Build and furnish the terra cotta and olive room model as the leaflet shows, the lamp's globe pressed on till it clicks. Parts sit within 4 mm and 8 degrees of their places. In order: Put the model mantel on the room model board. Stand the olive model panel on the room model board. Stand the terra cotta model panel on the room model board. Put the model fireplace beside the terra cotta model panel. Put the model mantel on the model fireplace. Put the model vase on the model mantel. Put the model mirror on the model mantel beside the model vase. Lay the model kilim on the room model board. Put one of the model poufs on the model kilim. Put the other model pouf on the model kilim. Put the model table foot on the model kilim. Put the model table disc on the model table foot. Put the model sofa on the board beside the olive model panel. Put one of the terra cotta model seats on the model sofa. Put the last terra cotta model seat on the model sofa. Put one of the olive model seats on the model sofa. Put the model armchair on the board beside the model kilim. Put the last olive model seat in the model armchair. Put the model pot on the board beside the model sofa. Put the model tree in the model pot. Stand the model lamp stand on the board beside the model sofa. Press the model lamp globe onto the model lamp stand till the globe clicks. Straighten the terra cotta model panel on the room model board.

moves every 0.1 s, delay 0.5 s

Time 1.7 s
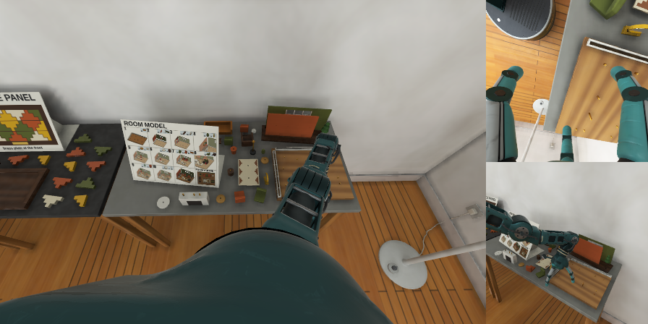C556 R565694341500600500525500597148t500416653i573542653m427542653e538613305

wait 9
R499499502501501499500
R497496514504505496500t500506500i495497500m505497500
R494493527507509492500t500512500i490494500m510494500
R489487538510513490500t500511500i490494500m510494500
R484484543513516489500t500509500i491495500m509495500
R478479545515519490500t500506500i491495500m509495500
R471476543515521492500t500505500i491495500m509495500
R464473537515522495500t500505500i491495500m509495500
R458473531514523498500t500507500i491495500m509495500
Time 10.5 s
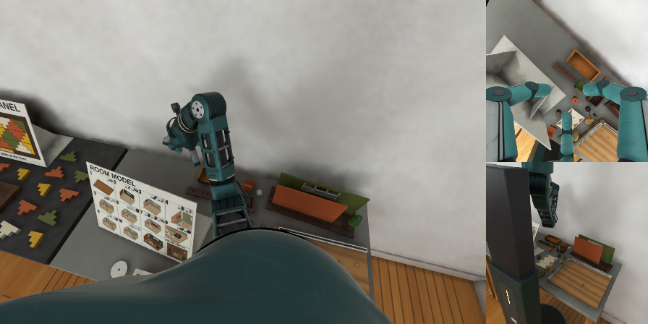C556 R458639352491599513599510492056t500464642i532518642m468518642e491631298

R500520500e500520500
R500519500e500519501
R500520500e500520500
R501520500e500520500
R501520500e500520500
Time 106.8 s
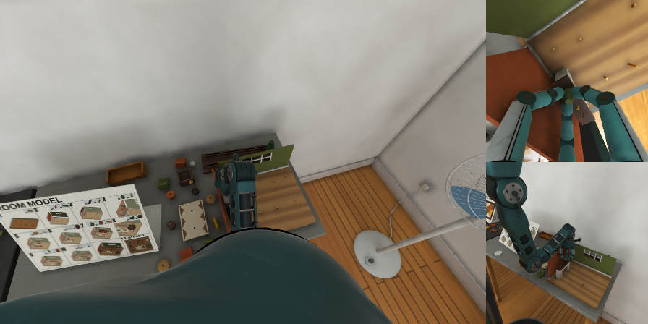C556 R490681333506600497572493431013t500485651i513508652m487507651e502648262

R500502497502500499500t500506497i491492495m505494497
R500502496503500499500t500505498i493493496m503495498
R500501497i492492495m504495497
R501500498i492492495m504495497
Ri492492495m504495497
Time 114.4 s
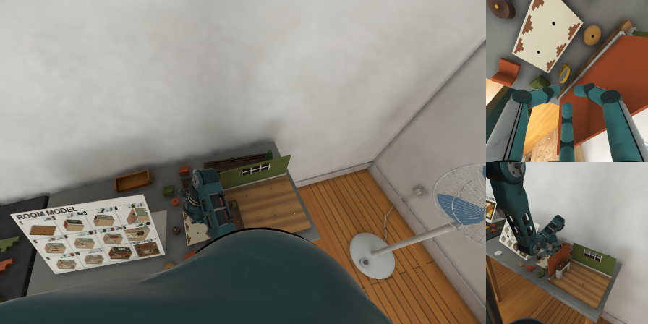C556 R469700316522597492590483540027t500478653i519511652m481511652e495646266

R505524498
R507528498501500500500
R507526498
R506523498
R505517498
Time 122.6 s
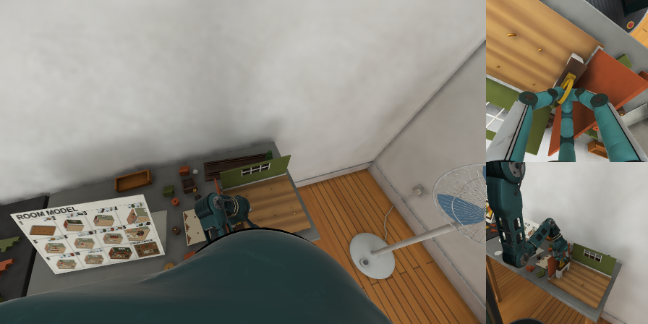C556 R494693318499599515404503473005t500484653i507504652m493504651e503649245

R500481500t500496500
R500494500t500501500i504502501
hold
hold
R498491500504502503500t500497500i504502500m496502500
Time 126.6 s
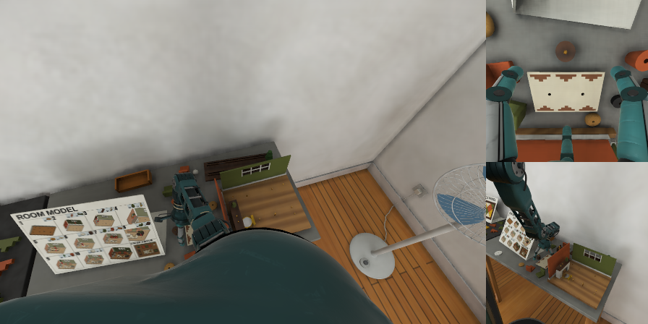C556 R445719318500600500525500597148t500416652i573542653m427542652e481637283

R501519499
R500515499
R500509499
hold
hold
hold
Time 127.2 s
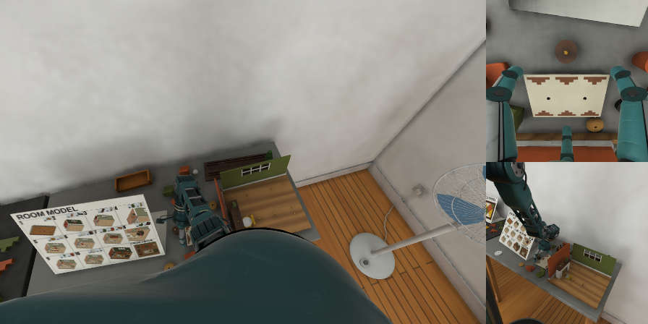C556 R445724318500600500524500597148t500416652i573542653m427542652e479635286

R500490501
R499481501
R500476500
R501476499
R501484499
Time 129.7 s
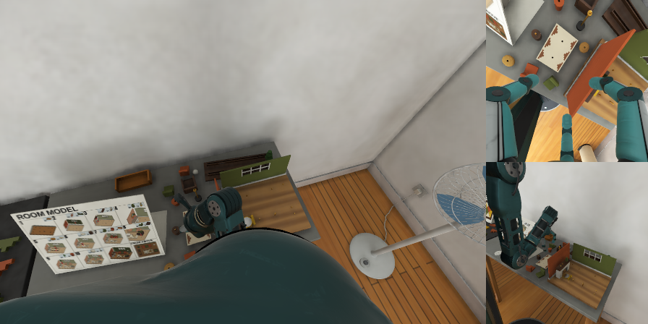C556 R476671304499597522597496523083t500444653i540523652m459524653e503649239

R529539526504528495500t500501500i499499500m501499500
R525540527504525495500t500502500i499499500m502499500
R521540525503521496500t500509499i494497498m506497498
R515538519502516497500t500503500i501501500m499501500
R509535512502513497500t500501500
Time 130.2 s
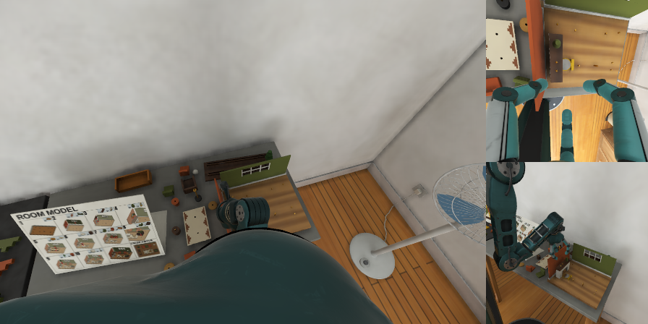C556 R502680312521596519593486467060t500460653i533519653m467519653e502648234

R503532506502508498500
R500528502
R500518500
hold
hold
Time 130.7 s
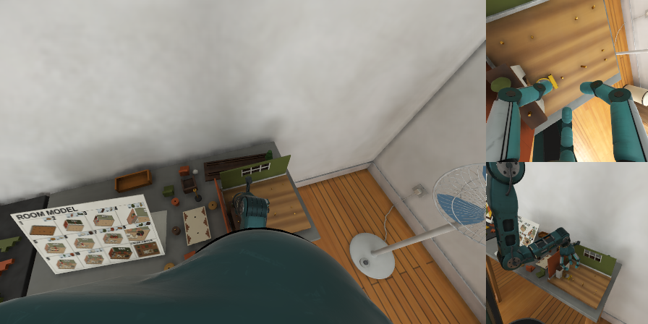C556 R514701323534593511572482433052t500464652i529517652m471517652e502649239

hold
R500507498
R500515496
R500518497499500500500
R500516499
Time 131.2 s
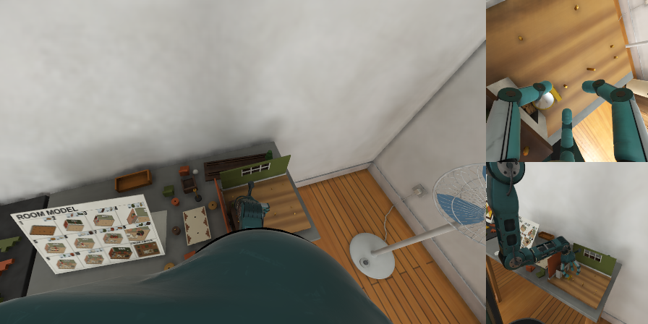C556 R514711324536593511569482430057t500463652i532518652m468518653e502649240

R499513501
R499511500
R500507499
hold
hold
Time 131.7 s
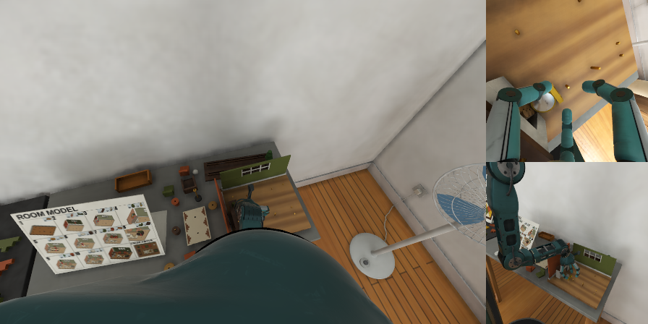C556 R514717324536593510569481430057t500463652i532518652m468518653e502649240

hold
hold
hold
Rt500505500i496497500m505497500
R501501500t500511500i491495500m510494500
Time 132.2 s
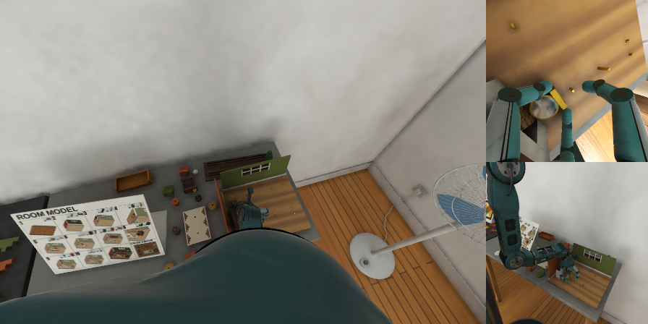C556 R514721323536593511569481430057t500463652i532518652m468518653e502649241

Rt500503499i497498499m504498499
R501500499t500506498i492495497m508495497
Rt500510496i488493495m514492494
Rt500513496i487492495m516491494
Rt500514495i490494496m516490493
hold
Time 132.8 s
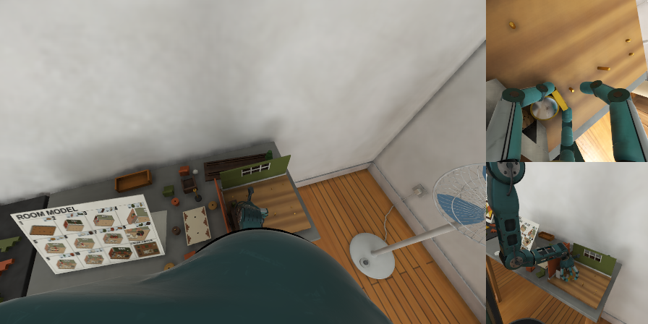C556 R514721323536593511569481430046t500468653i526515652m472516653e502649241

hold
R500501500i499500500
hold
R500499500
R501496500
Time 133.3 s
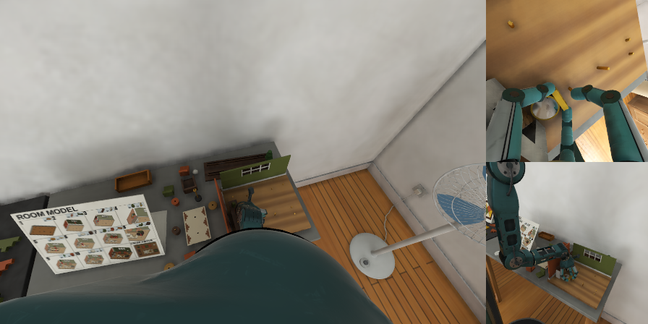C556 R514721323536593510569481430034t500469652i512507646m474515652e502649240

R502493500
R502490500
R502489500
R502488500
R502488501
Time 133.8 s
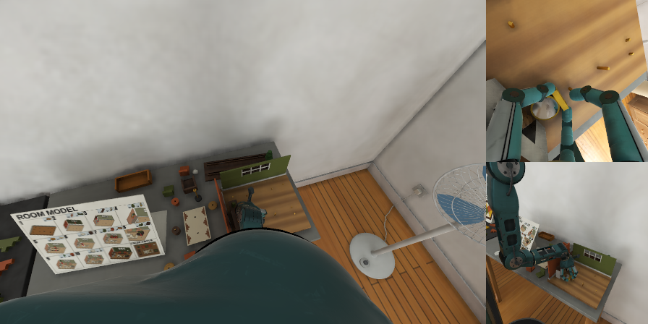C556 R515721323536593511569481430033t500469652i512507646m474515652e502649240

R502493501
R501498500
hold
hold
R501500503499495501500
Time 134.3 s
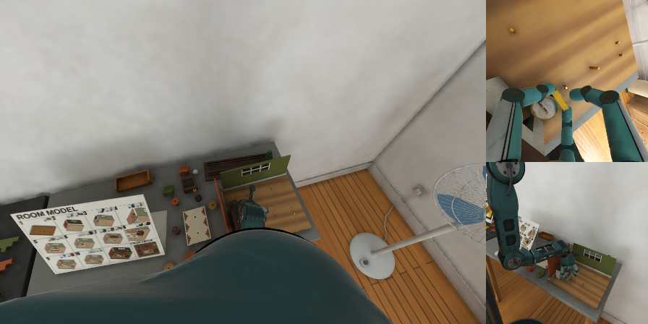C556 R516715323536593511569482430033t500469652i512507646m474515652e502649239

R502500505498490503500
R504500507497486503500
R505501507496484504500
R505500508496483504500
R504500508496483504500
R504500508497483504500
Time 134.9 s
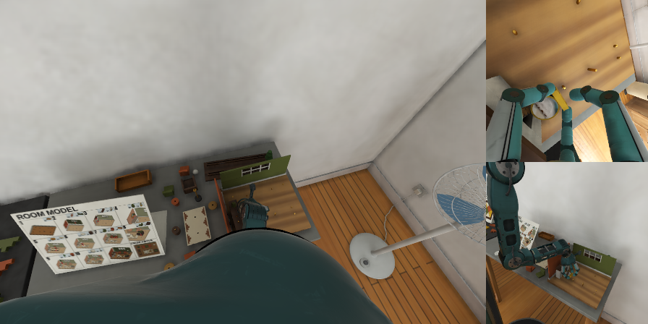C556 R516714324533594512574482436033t500469652i512507646m474515652e502649241

R504501508497484504500
R504501507496484504500
R504501507496483504500
R504501507496483504500
R504501508496483504500
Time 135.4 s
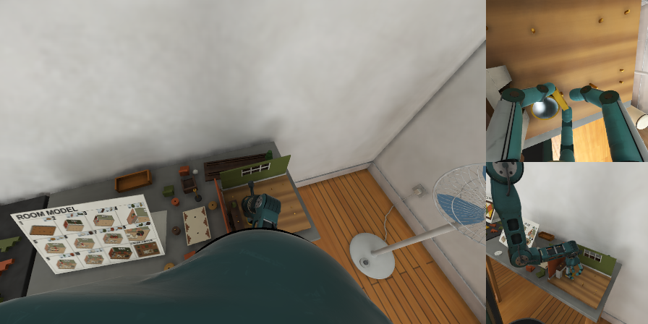C556 R518714328522596514592485463033t500469652i512507646m474515652e504649250

R504501508496484504500m516490494
R504501508496484504500
R504501508496485503500
R503502506497487503500m516489493
R502505504498491502500m516489493
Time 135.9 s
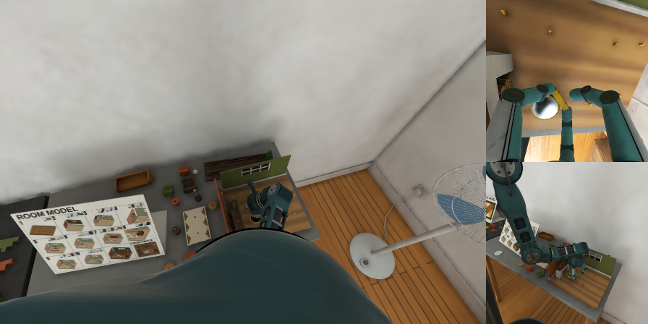C556 R520715332510599513599490495033t500469652i512507646m474515652e509647263

R501506503498494501500m516489493
R500504502m516489493
Rm516489493
R500500500500500500500m516489493
Rm516489493
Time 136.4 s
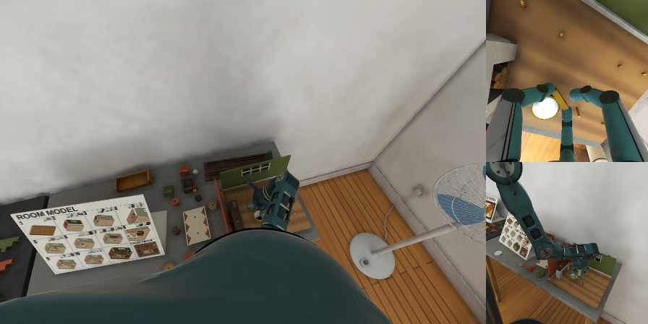C556 R522717336501600509598497521033t500469652i512507646m474515652e514643274

R500500500m516489493
R500502500500499500500m516489493
R500505500m516489493
R501506500500499501500m516489493
R501506500m516489493
R500505500t500513496m516489493
R500505499m516489493
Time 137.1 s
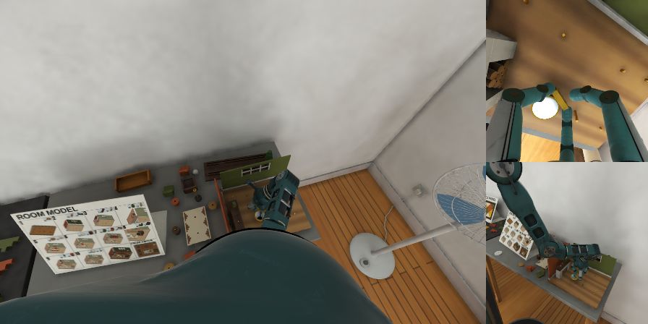C556 R522718336501600508597497524033t500469652i512507646m474515652e515642277

R500505499m516489493
R500504500m515489493
R500503500m515489493
R500500500m515489493
Rm515489494
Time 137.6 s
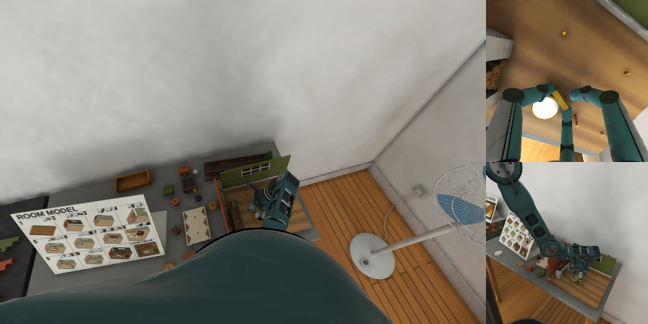C556 R522721336500600508597498525033t500469652i512507646m474515652e516641278

Rm515489493
Rm515489493
Rm515489493
Rm515489493
Rt500511496m512491495
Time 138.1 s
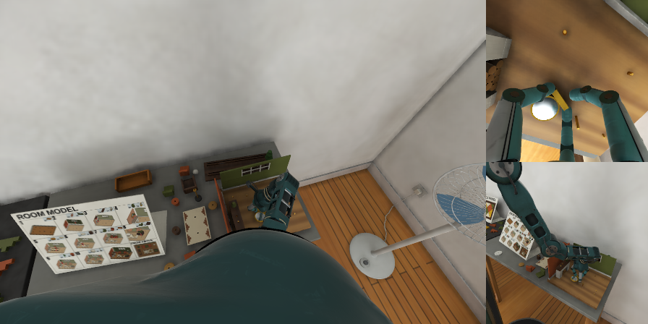C556 R522722336500600508597498525033t500469652i512507646m474515652e516641279

Rt500504499m505496499
R500499500t500499500m499500500
R500500500t500499500i501501500
Rt500499500i502501501m499501500
Rt500498500i503502501m498501500
Rt500495500i507504502m496502500
Rt500490500i516509504m492505500
R500499500t500494500i517510504m494503500
R500491500t500498500i514508504
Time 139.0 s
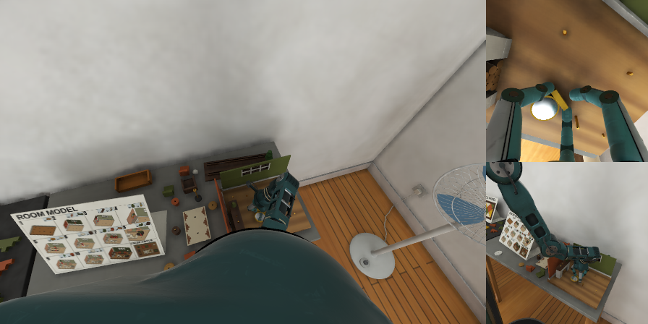C556 R522722336500600508597498525037t500467652i513507646m472516652e516641279

R500483500i508505502
R500479499504500498500i505503501
R499479497510501496500
R497479492517501494500
R496479486521501493500
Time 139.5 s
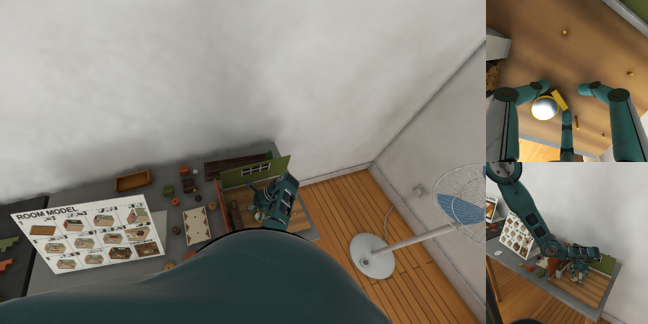C556 R522720336500600508597498525061t500459652i530517651m465520652e516642278

R495481482523502493500
R495486481522502494500
R495496481518502495500
R496507483514502495500
R498515490508501497500
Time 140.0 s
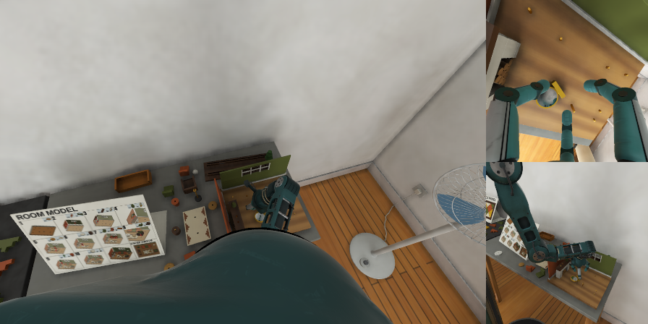C556 R521709333508595530596485522064t500459652i535520652m465520652e508648259

R500518499
R501513502
R501505501
hold
hold
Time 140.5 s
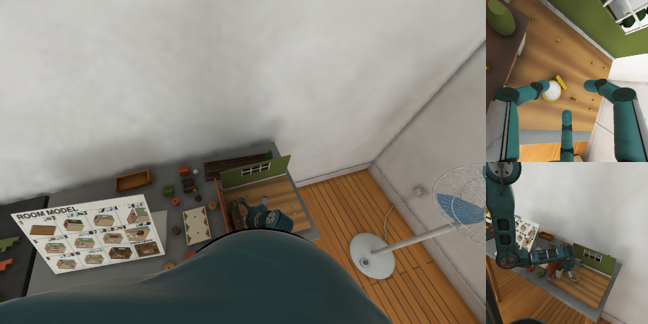C556 R519708326517581556595471512064t500459652i535520652m465520652e498648237

R499508503500499499500
R499515506500499498500
R499516506
R500513504
R500508502
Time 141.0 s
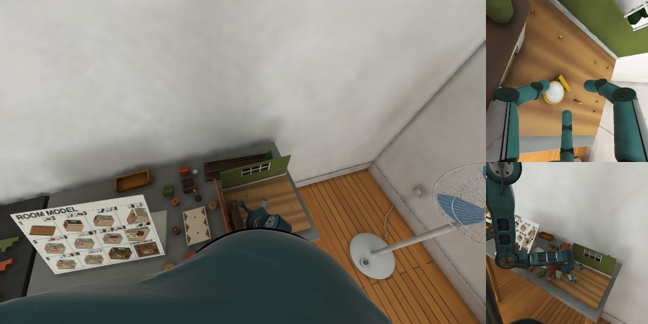C556 R519711326517581556595471512064t500459652i535520652m465520652e499649237

hold
hold
hold
Rt500503500i498499500m502499500
R501500500t500508500i493496500m507496500
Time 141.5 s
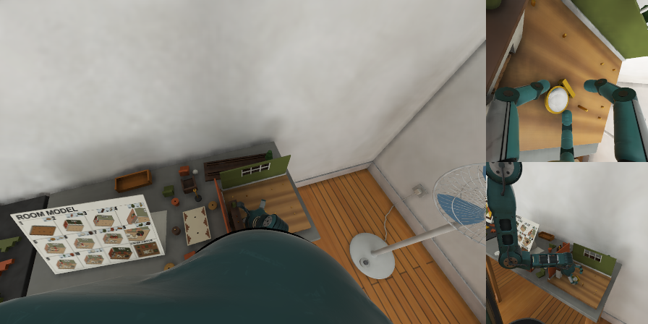C556 R519718328518581556594470513064t500459652i535520652m465520652e500649240

Rt500503500i499499500m501499500
Rt500504499i494497499m507496499
Rt500509497i489494496m512493496
Rt500514496i483490494m518489493
Rm516491494
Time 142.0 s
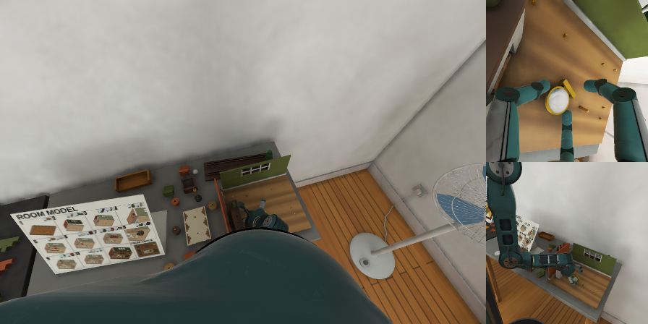C556 R519718328518581556594470513059t500463652i533519652m467519652e500649240

R500499500t500514496i491495497m516491494
Ri497498499
R500500500i499499500
R500501500
hold
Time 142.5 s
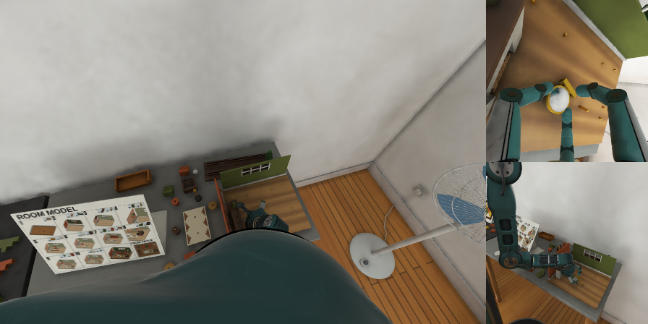C556 R519718328518581556594470513041t500466652i517510647m472516652e500649240

R500499500
R500499500
R500501500
R500501500
R500499500
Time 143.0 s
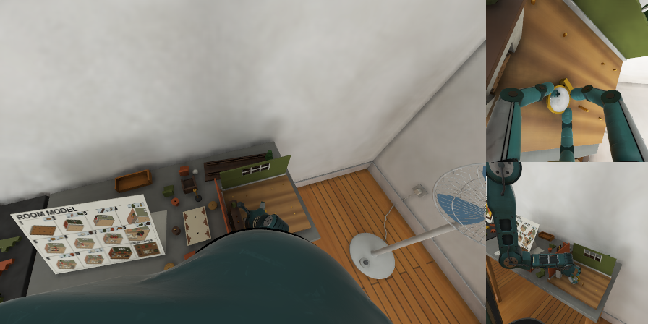C556 R519719328518581556594470513038t500467652i514508646m471516652e500649240

R502495500
R503492500
R504490501
R505487501
R505485501
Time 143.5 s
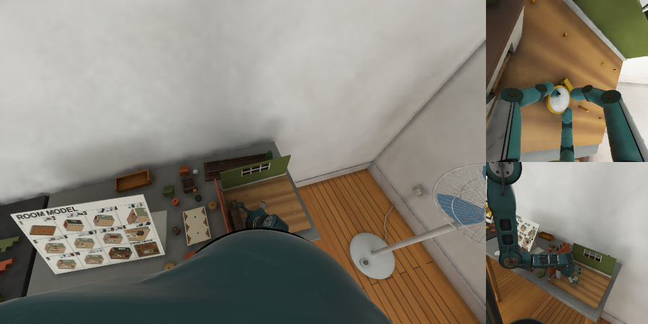C556 R519718328518581556594470513038t500467652i514508646m471516652e500649240

R504485501
R503490501
hold
hold
hold
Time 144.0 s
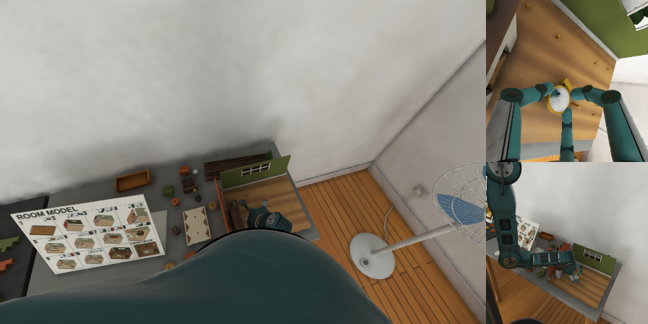C556 R522712329518581556594470513038t500467652i514508646m471516652e500649240

R500491501496503501500
R499482501492506502500
R495481500489509504500
R490484498486512506500
R486488498485513507500
R485493496485513508500
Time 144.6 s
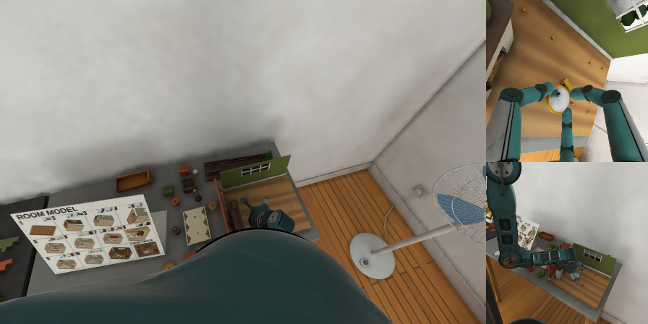C556 R522709329518582555595470513038t500467652i514508646m471516652e500649241

R486494495485513509500
R488494496486513510500
R489494496486513511500
R489494496486513511500
R490492497487514512500
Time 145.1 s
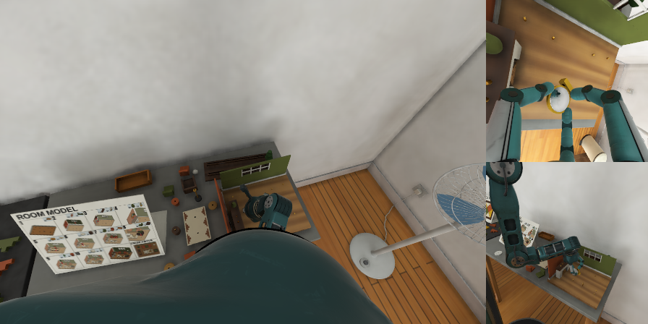C556 R518701327518593530598481499038t500467652i514508646m471516652e503649248

R490491498488514513500
R491491497489513513500
R491491497490513513500m515490495
R492490497490513514500
R492489496491513514500m515490495
